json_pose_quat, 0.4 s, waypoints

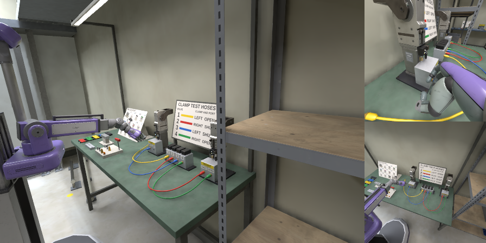R 693 163 100, 53 25 -81, 44 -90 1, 11, tips 17 27 104, 17 69 106, 6 36 86, -8 31 78, -18 32 71. Base. Camera 402 -1308 586, 39 89 -24, 91 -41 -6
{"arm": {"position": [0.693, 0.163, 0.100], "rotation": [0.065, -0.926, -0.214, -0.304], "gripper": 0.011, "thumb": [0.017, 0.027, 0.104], "index": [0.017, 0.069, 0.106], "middle": [0.006, 0.036, 0.086], "ring": [-0.008, 0.031, 0.078], "little": [-0.018, 0.032, 0.071]}, "base": [0.000, 0.000, 0.000]}

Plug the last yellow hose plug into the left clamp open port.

{"arm": {"position": [0.770, 0.285, 0.030], "rotation": [0.059, -0.933, -0.303, -0.183], "gripper": 0.010, "index": [0.017, 0.068, 0.105], "middle": [0.006, 0.036, 0.087], "ring": [-0.008, 0.031, 0.077], "little": [-0.018, 0.032, 0.070]}, "base": [0.000, 0.000, 0.001]}
